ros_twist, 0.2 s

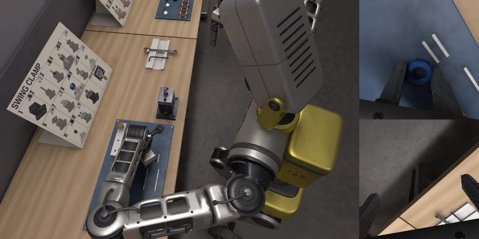R 309 -360 234, 0 0 -100, 25 97 0, 110. L 387 154 16, 0 0 -100, -85 52 0, 34. Base. Camera 108 393 898, 24 -44 -87, -90 -44 -2

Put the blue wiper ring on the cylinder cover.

right_twist: {linear: {x: 0.000, y: 0.000, z: 0.000}, angular: {x: 0.00, y: 0.00, z: 0.00}}
right_gripper: {position: 0.110}
left_twist: {linear: {x: 0.000, y: 0.000, z: 0.000}, angular: {x: 0.00, y: 0.00, z: 0.00}}
left_gripper: {position: 0.023}
cmd_vel: {linear: {x: 0.000, y: 0.000}, angular: {z: 0.00}}
